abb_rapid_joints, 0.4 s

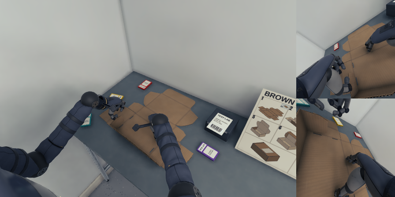R joints 40 6 -52 62 32 -49 2, 606 28 865, 3 1 -100, 78 63 3, 96, tips 16 -10 122, 21 106 124, 4 107 125, -13 107 122, -28 104 102. L joints 16 14 -12 101 12 -76 13, 567 202 950, 3 -4 -100, -100 4 -3, 15, tips 17 -25 107, 18 -66 107, 7 -44 72, -9 -40 63, -22 -39 57. Torso joints 835. Base. Camera 112 -276 1655, 61 39 -69, 47 -88 -9
T_ROB_R: MoveAbsJ [39.7,5.7,-51.6,62.5,31.7,-48.6,1.6], vmax, fine, tool0;
T_ROB_R: g_MoveTo 96.0;
T_ROB_R: Set_thumb [16.2,-9.9,122.1];
T_ROB_R: Set_index [21.1,105.7,124.2];
T_ROB_R: Set_middle [3.9,106.6,125.0];
T_ROB_R: Set_ring [-12.5,106.7,121.6];
T_ROB_R: Set_little [-28.2,104.4,102.2];
T_ROB_L: MoveAbsJ [16.2,14.1,-11.8,101.2,11.6,-75.7,13.5], vmax, fine, tool0;
T_ROB_L: g_MoveTo 14.6;
T_ROB_L: Set_thumb [16.8,-25.2,106.5];
T_ROB_L: Set_index [17.7,-65.8,107.2];
T_ROB_L: Set_middle [6.7,-43.7,72.1];
T_ROB_L: Set_ring [-9.5,-40.1,63.0];
T_ROB_L: Set_little [-21.6,-39.3,57.3];
Set_torso [835.1];
Set_base [0.0,0.0,0.0];

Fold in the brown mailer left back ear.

T_ROB_R: MoveAbsJ [39.2,5.0,-52.0,59.5,32.6,-47.2,0.3], vmax, fine, tool0;
T_ROB_R: g_MoveTo 85.9;
T_ROB_R: Set_thumb [18.4,-8.1,122.4];
T_ROB_R: Set_index [21.1,105.6,124.2];
T_ROB_R: Set_middle [6.9,100.6,127.0];
T_ROB_R: Set_ring [-12.6,106.7,121.6];
T_ROB_R: Set_little [-28.2,104.3,102.2];
T_ROB_L: MoveAbsJ [35.7,12.1,-15.8,72.7,7.6,-73.4,24.1], vmax, fine, tool0;
T_ROB_L: g_MoveTo 13.9;
T_ROB_L: Set_thumb [16.9,-26.6,106.0];
T_ROB_L: Set_index [17.8,-67.1,107.6];
T_ROB_L: Set_middle [6.7,-43.7,73.4];
T_ROB_L: Set_ring [-9.5,-40.0,65.0];
T_ROB_L: Set_little [-21.2,-39.5,58.8];
